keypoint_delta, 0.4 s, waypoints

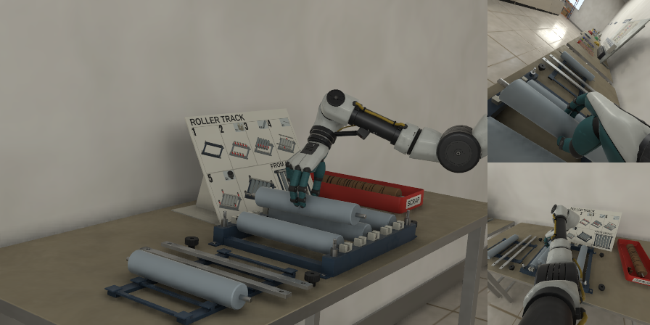R 171 417 1696, -3 100 -3, -61 -4 -79, 41, tips 15 19 124, 23 75 125, 6 75 125, -10 42 56, -22 42 51. Base. Camera 532, 1 19 98, 100 -5 0

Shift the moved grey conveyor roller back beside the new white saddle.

R519491524492499489510500512t503536488i499484496m500483495r500500500l500500500 B500500500
